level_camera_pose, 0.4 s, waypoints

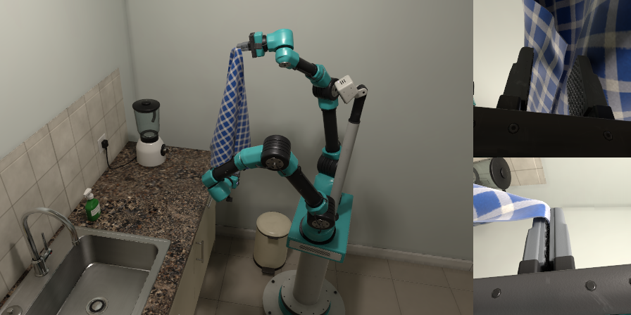R 36 460 1570, -96 23 15, -23 -97 4, 2. L 36 1050 1460, 35 10 93, -94 0 35, 36. Camera 2135, 3 55 84, 100 -5 0
R509615643404523515477403504002 L509763615535510593406500535036

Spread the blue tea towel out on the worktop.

R509615643404523515477403504000 L511764622536510593407500536036
